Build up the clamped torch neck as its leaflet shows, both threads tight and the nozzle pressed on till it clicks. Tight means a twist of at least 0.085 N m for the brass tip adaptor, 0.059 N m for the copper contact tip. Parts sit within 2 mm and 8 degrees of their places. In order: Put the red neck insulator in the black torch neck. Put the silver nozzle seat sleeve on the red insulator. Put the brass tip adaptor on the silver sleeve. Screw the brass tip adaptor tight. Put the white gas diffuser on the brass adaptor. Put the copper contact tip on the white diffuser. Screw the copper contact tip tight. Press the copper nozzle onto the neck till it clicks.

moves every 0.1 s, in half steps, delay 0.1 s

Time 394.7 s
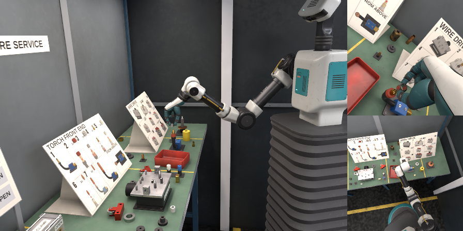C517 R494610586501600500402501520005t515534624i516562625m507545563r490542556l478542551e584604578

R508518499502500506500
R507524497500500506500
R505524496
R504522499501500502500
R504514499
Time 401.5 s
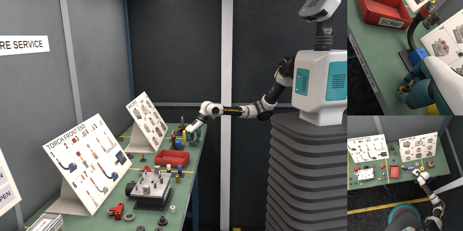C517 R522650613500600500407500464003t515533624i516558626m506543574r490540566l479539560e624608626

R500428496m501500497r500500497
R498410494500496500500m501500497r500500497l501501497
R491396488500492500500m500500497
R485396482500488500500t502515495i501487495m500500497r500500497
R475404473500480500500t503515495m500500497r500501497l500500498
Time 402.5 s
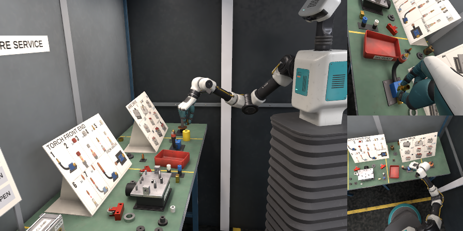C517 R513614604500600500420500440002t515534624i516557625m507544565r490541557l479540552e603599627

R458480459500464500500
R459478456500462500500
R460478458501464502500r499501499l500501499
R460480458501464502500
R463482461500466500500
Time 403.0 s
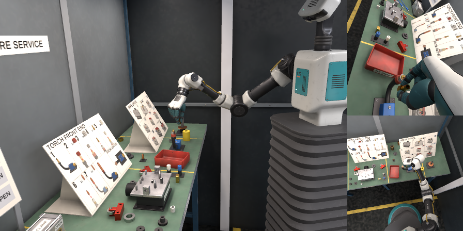C517 R502610594500600500443500418002t515534624i516557625m507545563r490542556l478541551e584595609

R466484464500470500500
R477500475503480501500
R490514485503488501500
R500514494
hold
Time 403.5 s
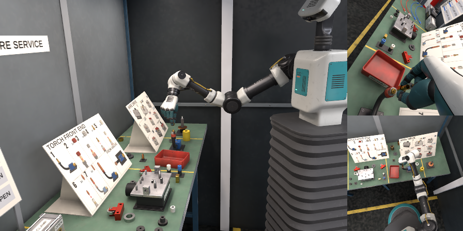C517 R494610587500600501463501407002t515534624i516557625m507545563r490542556l478542551e573588598

R504498499
hold
hold
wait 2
R504494499
hold
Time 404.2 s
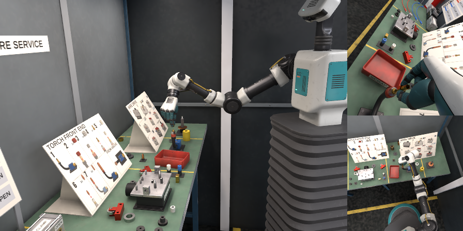C517 R494611586500600501463501407002t515534624i516557625m507545563r490542556l478542551e573588598

R504496499
hold
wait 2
R506508498497500503500
R507520497495500509500
R508522499
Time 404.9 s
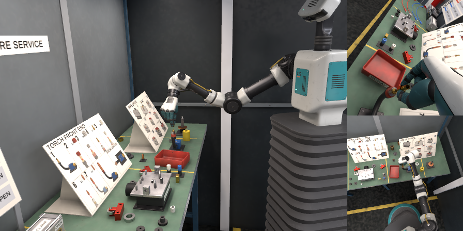C517 R494611586499600500463500407002t515534624i516557625m507545563r490542556l478542551e574589599

R506514498
R503506497
hold
hold
hold
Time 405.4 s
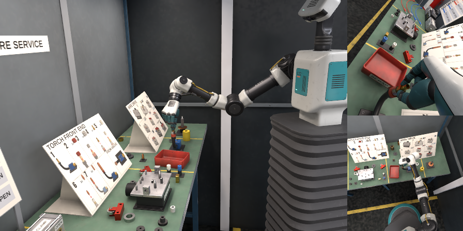C517 R495615586496600498463497407002t515534624i516558625m507545563r490542556l478542551e577592600

R504498499
R504500499
hold
R503498497500502500500
R503498497500508500500
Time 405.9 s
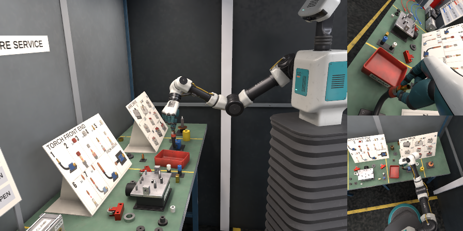C517 R495616586496600498463497407002t515534624i516558625m507545563r490542556l478542551e577592600

R503498497500518500500
R504498499500538500500
R503498497500560500500
R503498497500582500500
R503498497500596500500
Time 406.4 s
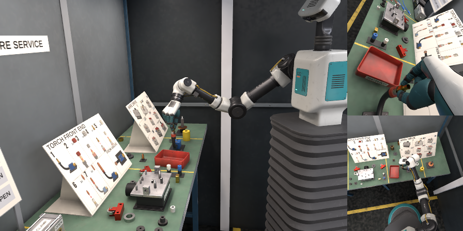C517 R495616586496600499441497419002t515534624i516558625m507545563r490542556l478542551e582597600

R501498497503604501500
R501498497503606501500
R501498497502606499500
R502498499502604499500
R502498499502606499500
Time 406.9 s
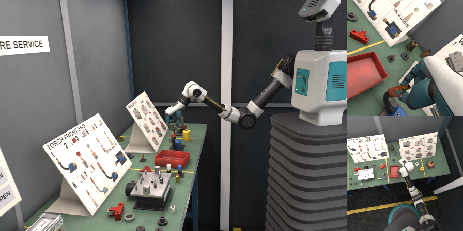C517 R494616586497600502400497493002t515534624i516558625m507545563r490542556l478542551e588607584

R504498499503606501500
R504498499503604501500
R504498499504606499500
R504498499501606497500
R504498499502606499500
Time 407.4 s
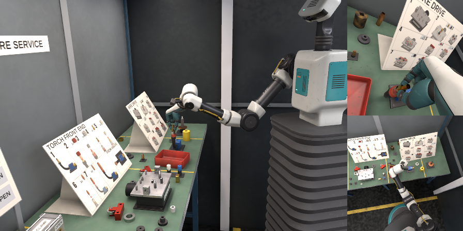C517 R494616587500600503434497575002t515535624i516558625m507545563r490542556l478542551e584602566

R504498499502600499500
R504498499502596499500
R504496499502582499500
R504496499500564500500
R504496499500538500500
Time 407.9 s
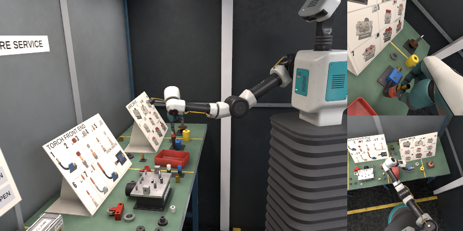C517 R494616587503600503513497599002t516535624i516558625m507545563r490542556l478542551e569582562

hold
hold
hold
Rt501508498i501491497
R504498499500496500500t500501500i500498500
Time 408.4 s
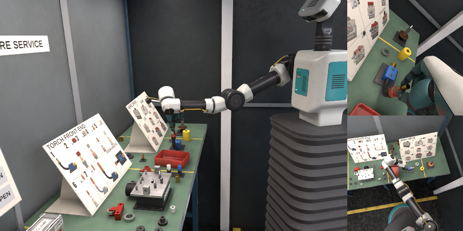C517 R494616587503600502530497595002t516534624i516558625m507545563r490542556l478542551e566576562

R506498498500482500500t500498500i500502500
R505498496500462500500t500497500i500504500
R503498497498438501500t500496500i500504500
R501496497498420501500t500497500
R504496499498406501500t500499500
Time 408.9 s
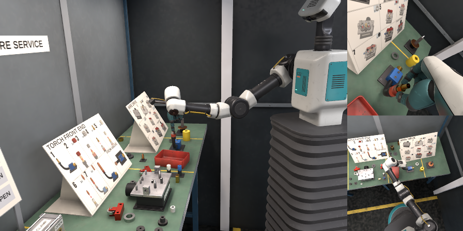C517 R494616586503600502498498600008t516530624i516563626m507545563r490542556l478542551e571585562

R504496499501398502500
R504496500501390502500
R504496500500386500500i500501500m500500502r500499502l500499501
R502496499498386501500t499500500m500500504r500499504l500499504
R502496499498386501500t499499500m500499504r501497505l500499503
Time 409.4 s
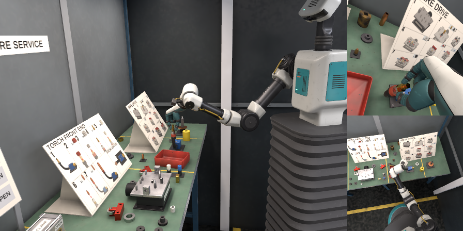C517 R495616587500600503418499558009t516530624i516564626m507545564r490541557l478541551e585603568

R501496497497384499500m500499507r500499506l501499505
R503496497497386499500l501500503
R501494497497384499500m499500505r500501503l500500503
R504496499497386499500r500500502l500500502
R502494499497386497500m500500502r500500502
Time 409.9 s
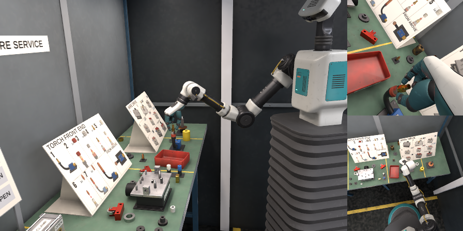C517 R494616586499600502408499461010t515529624i516564626m506543572r490540564l478540557e587605590

R502496499499386496500m500500502r500500502
R502494499497398499500l501500501
R503494497497420499500
R504492499497450499500
R504494499499476498500l500499501
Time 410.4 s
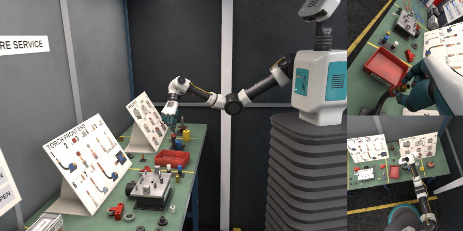C517 R494616586500600500468500405010t515529624i516564626m506543574r490540566l479540559e575590598

hold
R504496499
R504496499500500500500
Rt500504500i500493499
hold
Rt500504500i500494500
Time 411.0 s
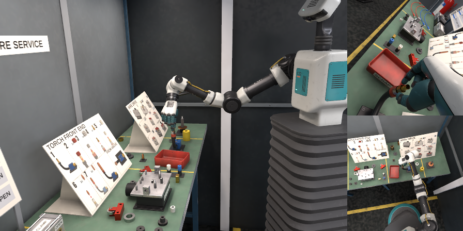C517 R495616587500600500474500403009t515530624i516563626m506543574r490540566l478539560e573587597

R502496499500502500500t500504500i500501500
Rt500501499i500498499
R504498499500508500500t500506498i501492497m500500498r500500499l501500499
R503498497500516500500t501511496i502487495m500500497r500500497l501500497
R504496499503540501500t501513496i502486495m500500497
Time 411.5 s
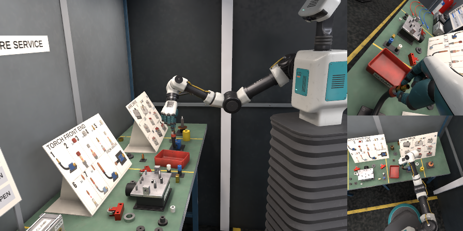C517 R494616586500600500472500404003t515533624i516559625m506544574r490540566l479539559e573588598

R502496499503566501500m500500497r500500497l501500497
R504496499500588500500m500500497r500500497l501500497
R504496499500600500500m500500497
R504496499500608500500t502512496m500500497r500500497l500500498
R504496499501610502500m500500497r500500497l500500498
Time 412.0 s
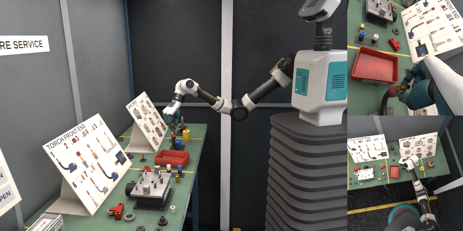C517 R494616586501600500423500437002t514534624i516558625m506544569r490540561l479539555e583600597

R504496499503610501500
R504496499502612499500t503511497m500500497r500501498l500501498
R504496499502610499500
R504496499502610499500
R504496499502610499500m500501498r500501499l500501499
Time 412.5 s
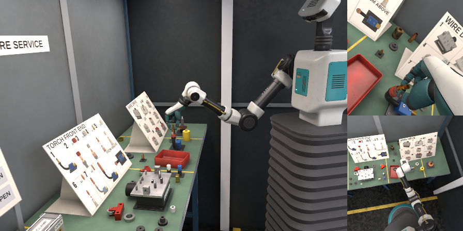C517 R494616587500600499404500529002t515534624i516558625m506544565r490540558l479540552e587606577

R503496497501610497500
R503496497503610497500
R503496497501610497500t500512496m500500499r499501499l500501499
R503496497502604499500
R505496496502600499500
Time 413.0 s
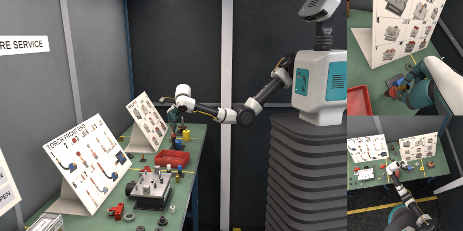C517 R494616587500600499470501595003t516534624i516558625m506545563r490541557l478541551e578595564

R506496498502586499500
R504496499500566500500
R506496498500540500500
R506496498500518500500
hold
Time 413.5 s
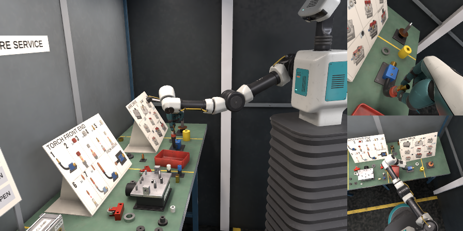C517 R494616587500600500535499594003t515534624i516558625m506545563r490542556l478542551e566576563

hold
R503496497498498501500t502510497i502489497r500501499
R503496497498494501500t501504499i501495499
R504496499500480500500t500499500i500501500r500499500
R503496497500462500500t499497500i499503499r500499501
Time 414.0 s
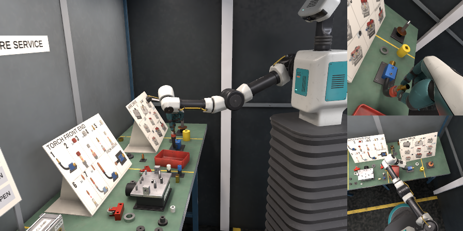C517 R494616587500600500536500593003t516534624i516558625m506545563r490543556l478542550e566576563

R503498497500436500500t499497500i499504500
R503496497500416500500
R504496499501402502500i500501500
R502496499501392502500
R502498499500386500500
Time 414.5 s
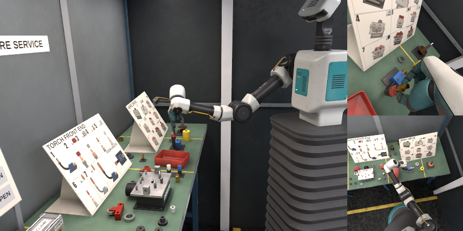C517 R495616586500600500479500598009t515530624i515563625m506545563r490542557l478542550e576593563

R502496499500386500500m500500501l500500501
R502496499500384500500t500499500i500501500m500500502r500500503l500499503
R502496499500386500500i500502500m500499507r500499504l501497504
R503496497498386501500m500499504r500499507l500499504
R503496497498386501500m500499507l500499502
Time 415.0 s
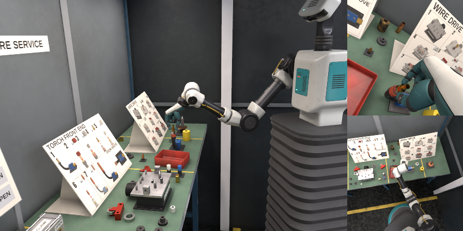C517 R495616587501600500406501534010t515530624i516564625m507544565r490541559l478540553e587606575

R504496499498386501500m500500505r500500504l500500502
R502496499497386499500m500500505r500500502
R502496499497386499500r500500502l501500502
R502496499497384499500
R502496499497398499500m500500501l500500502
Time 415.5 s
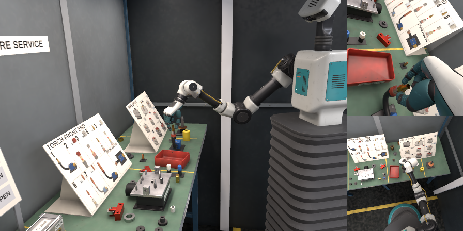C517 R495616587500600501421501439010t515529624i516565625m507543573r490540565l478539557e584600596

R501494497497420499500l500500502
R503494497497450499500
R506494498
hold
R504496500500500500500
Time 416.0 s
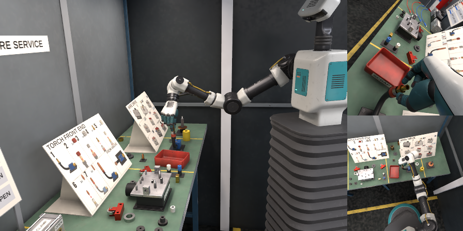C517 R494616586500600500469500405010t515529624i516565625m507543574r490540566l478539559e574589598

hold
hold
R501496497t500504500i500496500
hold
R502496499500502500500
